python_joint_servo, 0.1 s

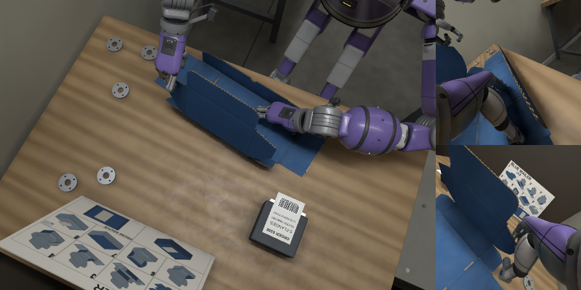R joints 86 64 -41 116 67 -78 26, 523 -251 969, 0 0 -100, 96 29 0, 27, tips 16 18 107, 16 76 107, 6 44 75, -10 40 66. L joints 81 41 -65 114 79 -62 -27, 417 21 815, 0 -3 -100, -4 100 -3, 96, tips 15 12 122, 21 -104 125, 4 -107 125, -13 -107 122. Torso joints 369. Base. Camera 818 95 1792, -23 -17 -96, -58 82 -1
right.servo_j([1.508, 1.117, -0.723, 2.026, 1.172, -1.366, 0.460])
right.gripper.move(0.027)
right.move_thumb(0.016, 0.018, 0.107)
right.move_index(0.016, 0.076, 0.107)
right.move_middle(0.006, 0.044, 0.075)
right.move_ring(-0.010, 0.040, 0.066)
left.servo_j([1.420, 0.720, -1.141, 1.982, 1.376, -1.089, -0.470])
left.gripper.move(0.096)
left.move_thumb(0.015, 0.012, 0.122)
left.move_index(0.021, -0.104, 0.125)
left.move_middle(0.004, -0.107, 0.125)
left.move_ring(-0.013, -0.107, 0.122)
torso.move(0.369)
base.move(0.000, 0.000, 0.000)

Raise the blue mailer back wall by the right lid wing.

right.servo_j([1.489, 1.150, -0.706, 2.038, 1.228, -1.339, 0.404])
right.move_index(0.016, 0.075, 0.107)
right.move_middle(0.006, 0.044, 0.074)
left.servo_j([1.404, 0.714, -1.154, 1.960, 1.367, -1.078, -0.483])
left.gripper.move(0.088)
left.move_thumb(0.015, 0.008, 0.123)
left.move_index(0.021, -0.105, 0.124)
left.move_middle(0.003, -0.107, 0.126)
left.move_ring(-0.012, -0.106, 0.122)
